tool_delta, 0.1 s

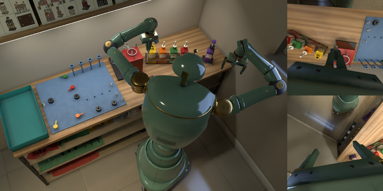R 612 1265 1051, 0 100 0, -95 0 33, 110. L 85 1315 1270, -1 100 -1, -95 -1 -30, 9. Base. Camera 2451, 3 83 55, 100 -4 0

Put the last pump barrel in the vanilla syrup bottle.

R500500500500500500500 L457468500501499500491 B500500500
